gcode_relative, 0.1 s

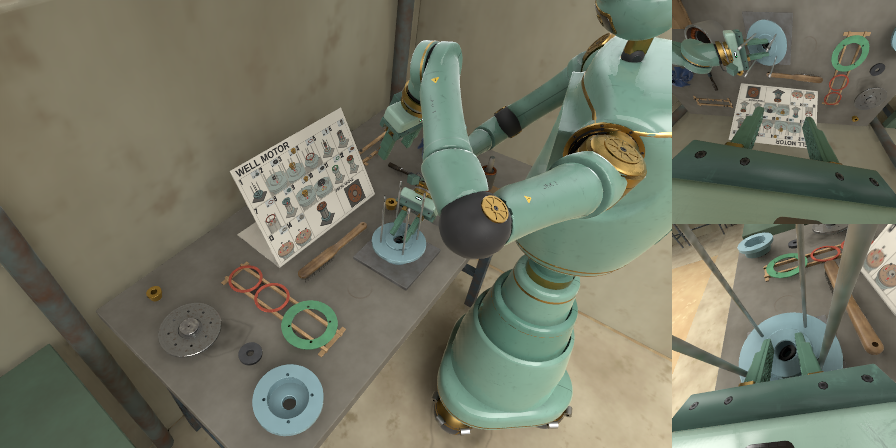R 401 140 85, 20 82 -54, 97 -24 0, 31. L 407 239 433, 31 -15 -94, 42 91 -1, 55. Base. Camera 182 960 952, 32 -63 -70, -90 -44 -1

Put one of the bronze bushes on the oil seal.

T1 G91 G1 X-2.4 Y-6.5 Z5.8 A0.0 B0.0 C0.0 S27.9
